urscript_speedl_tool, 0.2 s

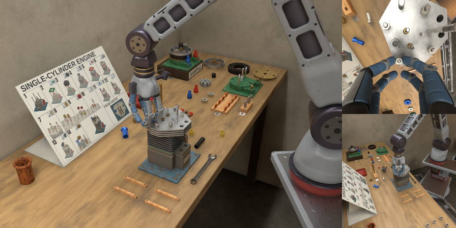R -77 573 921, 0 100 0, 67 1 -74, 12, tips 18 -14 146, 18 14 146, -18 11 146, -18 -11 146. Base. Camera 761, 0 52 86, 100 0 0

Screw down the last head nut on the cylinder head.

speedl(in_tool([0.010, -0.034, 0.000, 0.00, -0.01, 2.04]), a=5)
rq_move(255)
set_thumb([0.000, 0.048, -0.023])
set_index([0.000, -0.064, -0.036])
set_middle([0.000, -0.065, -0.037])
set_ring([0.000, 0.065, -0.037])
set_base([0.000, 0.000, 0.00])
